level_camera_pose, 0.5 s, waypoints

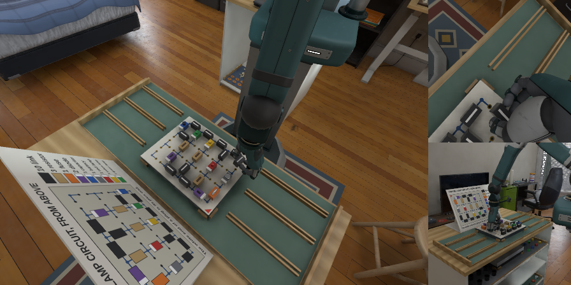R 88 510 301, -45 80 40, 60 60 -52, 11, tips 18 52 119, 23 77 98, 5 79 104. Base. Camera 599, 4 83 56, 100 -5 0
R522627325455580540560560448011t500500500i500500500m500500500 B500500500

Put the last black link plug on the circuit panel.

R522631325455580540560560448000t501507496i500499500m500499500 B501500500
